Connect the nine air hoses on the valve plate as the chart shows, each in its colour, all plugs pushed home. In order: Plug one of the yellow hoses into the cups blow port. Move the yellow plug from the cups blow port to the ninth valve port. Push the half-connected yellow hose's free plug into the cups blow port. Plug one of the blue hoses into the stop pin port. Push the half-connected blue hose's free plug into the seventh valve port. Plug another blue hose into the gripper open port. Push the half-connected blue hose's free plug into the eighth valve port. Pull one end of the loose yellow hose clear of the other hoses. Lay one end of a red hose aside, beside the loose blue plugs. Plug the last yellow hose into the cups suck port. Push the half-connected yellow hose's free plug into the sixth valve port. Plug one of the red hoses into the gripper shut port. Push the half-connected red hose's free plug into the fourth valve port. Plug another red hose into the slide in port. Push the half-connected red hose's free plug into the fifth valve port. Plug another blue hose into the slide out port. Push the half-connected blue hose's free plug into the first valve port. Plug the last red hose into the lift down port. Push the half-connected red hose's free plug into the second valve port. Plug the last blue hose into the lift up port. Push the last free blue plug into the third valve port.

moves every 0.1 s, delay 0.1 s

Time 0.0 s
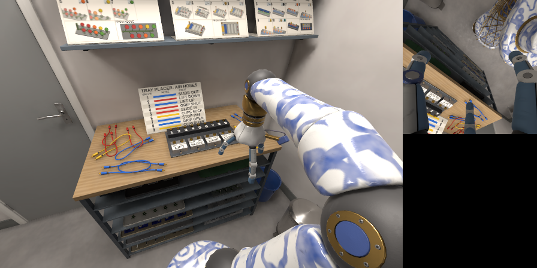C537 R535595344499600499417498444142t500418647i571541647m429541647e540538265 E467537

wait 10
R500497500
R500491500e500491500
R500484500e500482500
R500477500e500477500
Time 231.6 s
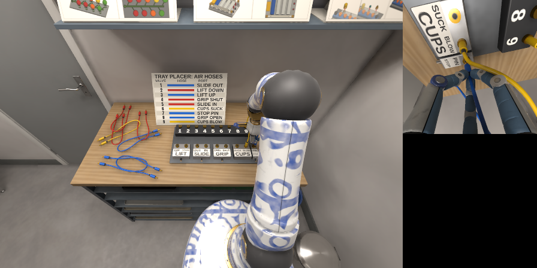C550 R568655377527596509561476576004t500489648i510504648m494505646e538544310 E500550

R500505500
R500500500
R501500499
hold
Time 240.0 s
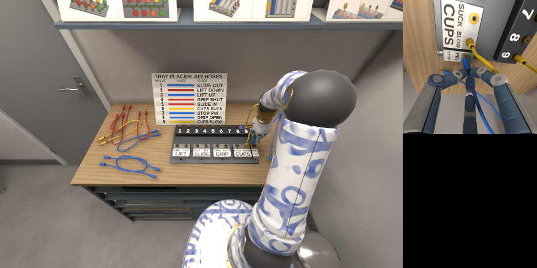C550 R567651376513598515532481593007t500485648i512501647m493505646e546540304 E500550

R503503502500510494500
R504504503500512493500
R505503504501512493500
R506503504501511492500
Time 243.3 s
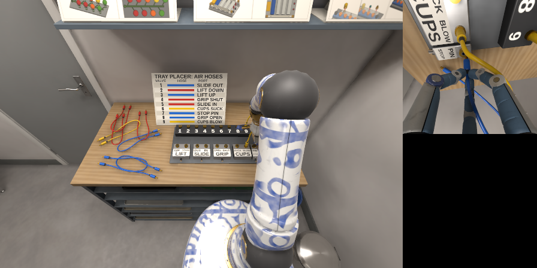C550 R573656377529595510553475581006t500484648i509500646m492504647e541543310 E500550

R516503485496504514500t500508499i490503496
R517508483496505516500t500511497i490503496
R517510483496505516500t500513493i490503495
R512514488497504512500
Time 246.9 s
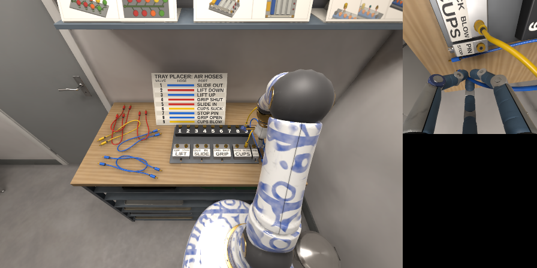C550 R574652369524597502562484577005t500488646i510503647m492504647e541541306 E500550

hold
hold
hold
hold
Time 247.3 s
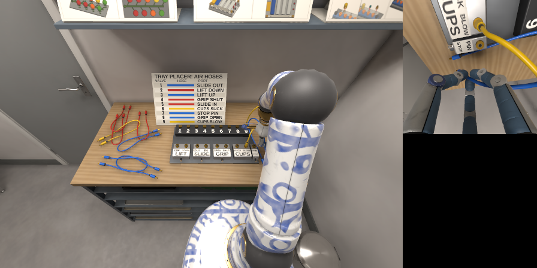C550 R574652369524597501562484577005t500488646i510503647m492504647e541541306 E500550

hold
hold
hold
Rt500503501m501500500
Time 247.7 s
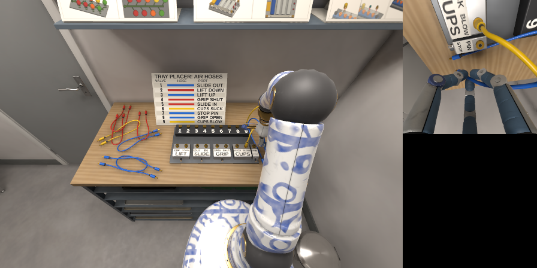C550 R574652369524597501562484577005t500488646i510503647m492504647e541541306 E500550

Rt500506500m502499499
hold
Rt500507499m504496497
Rt500506498m504492496
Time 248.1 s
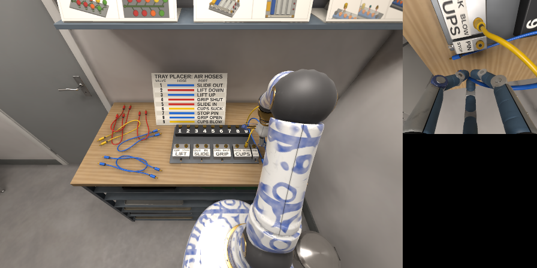C550 R574652369524597501562484577005t500490648i509505647m492507648e541541306 E500550

Rt500505497m505489495
hold
hold
hold
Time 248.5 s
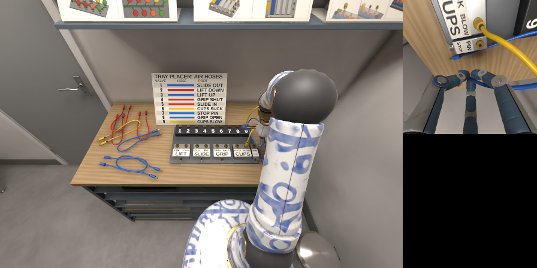C550 R574652369524597501562484577005t500490647i510505647m492507648e541541306 E500550

hold
hold
hold
hold
hold
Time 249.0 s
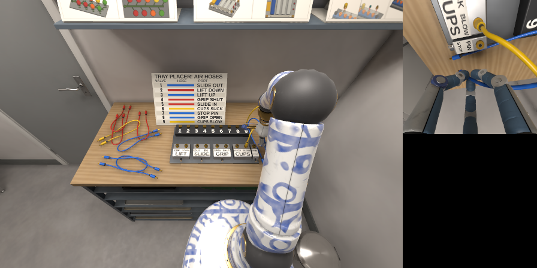C550 R574652369524597501562484577005t500490647i510505647m492507647e541541306 E500550

hold
hold
hold
hold
hold
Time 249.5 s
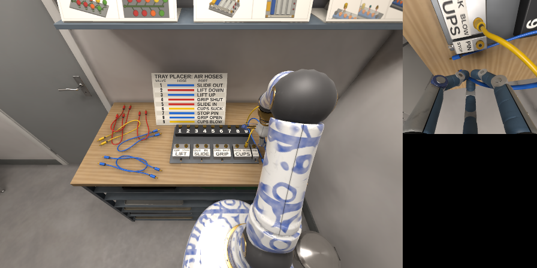C550 R574652369524597501562484577005t500490647i510505647m492507648e541541306 E500550

hold
hold
hold
hold
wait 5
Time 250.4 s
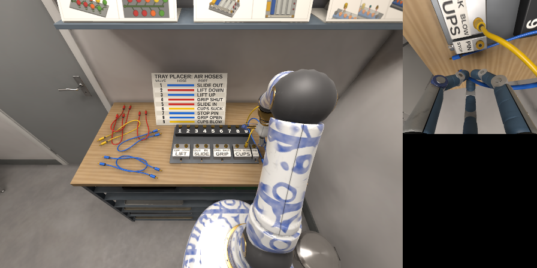C550 R574652369524597501562484577005t500490647i510505647m492507648e541541306 E500550

hold
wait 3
R501499500500498500500
R504495499501490501500
R507490498502482503500
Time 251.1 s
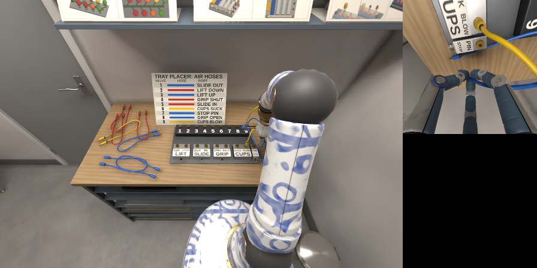C550 R575651369523597503557484581005t500490647i510505647m492507648e542541305 E500550

R508487497502477504500
R508487497502476504500
R508487496503476504500
R509484496504476503500
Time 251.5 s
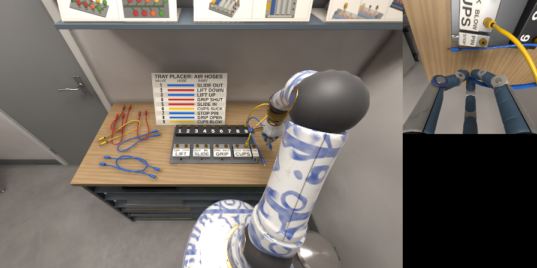C550 R578646367515598513528483595005t500490647i510505647m492507648e547537297 E500550

R512478495505476502500
R514472495505477501500
R516463495504484501500
R516455495502492501500
